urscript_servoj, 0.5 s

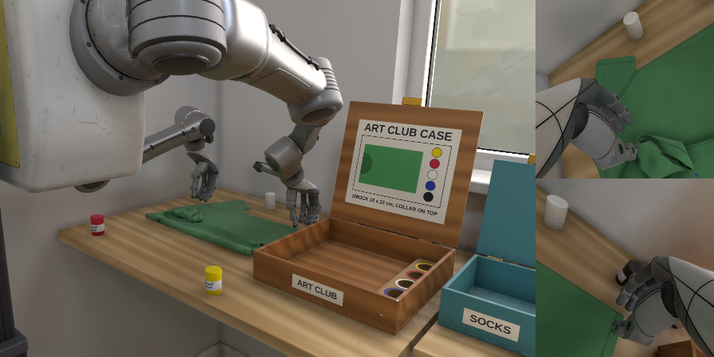R joints 80 8 -102 38 -114 42 -111, 757 63 35, 0 0 -100, 100 0 0, 22, tips 15 31 134, 25 70 135, 6 70 136, -11 70 132. L joints 29 25 -9 85 25 -97 20, 648 364 70, -40 -4 -92, -91 -10 40, 27, tips 15 -29 134, 25 -72 135, 7 -72 135, -11 -73 131. Torso joints 791. Base. Camera -254 -667 471, 74 62 -25, 65 -76 2
servoj([1.3990, 0.1335, -1.7872, 0.6710, -1.9969, 0.7249, -1.9327]) # right
rq_move(200) # right
set_thumb([0.015, 0.031, 0.134]) # right
set_index([0.025, 0.070, 0.135]) # right
set_middle([0.006, 0.070, 0.136]) # right
set_ring([-0.011, 0.070, 0.132]) # right
servoj([0.5148, 0.4446, -0.1500, 1.4791, 0.4432, -1.6857, 0.3476]) # left
rq_move(190) # left
set_thumb([0.015, -0.029, 0.134]) # left
set_index([0.025, -0.072, 0.135]) # left
set_middle([0.007, -0.072, 0.135]) # left
set_ring([-0.011, -0.073, 0.131]) # left
set_torso([0.791])
set_base([0.000, 0.000, 0.0000])

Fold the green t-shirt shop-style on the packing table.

servoj([1.3986, 0.1327, -1.7871, 0.6693, -1.9970, 0.7247, -1.9337]) # right
set_thumb([0.016, 0.031, 0.134]) # right
set_index([0.025, 0.069, 0.135]) # right
set_middle([0.006, 0.070, 0.135]) # right
servoj([0.3630, 0.4151, -0.1445, 1.6772, 0.3014, -1.5537, 0.4282]) # left
rq_move(191) # left
set_index([0.026, -0.072, 0.135]) # left
